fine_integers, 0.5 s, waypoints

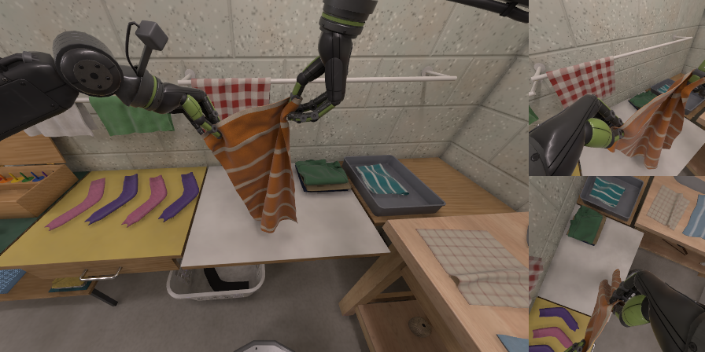R 476 -55 472, 25 69 -68, -3 -69 -72, 0, tips 13 46 121, 22 54 124, 4 56 124, -12 52 122, -27 54 109. L 493 109 409, -1 -54 -84, -98 17 -9, 0, tips 14 -42 124, 22 -50 126, 3 -49 126, -13 -47 122, -28 -49 110. Base. Head 0 40. Camera 108 1 598, 76 0 -65, 0 -100 0
47563,-5456,47153,-23244,1547,-2775,0,1286,4644,12071,2181,5439,12436,373,5638,12418,-1250,5179,12174,-2737,5373,10907,49320,10892,40864,17201,-20885,5989,0,1385,-4152,12449,2227,-5014,12564,340,-4854,12571,-1261,-4699,12187,-2772,-4861,10965,0,0,0,17,6992

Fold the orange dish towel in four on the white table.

47590,-5758,47045,-23896,-2634,-2499,0,1687,5539,11687,2060,4584,12077,410,5364,12346,-1249,5257,12171,-2741,5367,10908,48981,11293,41827,17570,-21462,5611,53,1772,-6301,11486,1984,-3773,12057,453,-4123,12191,-1258,-4748,12180,-2765,-4857,10965,4,6,2,19,6993
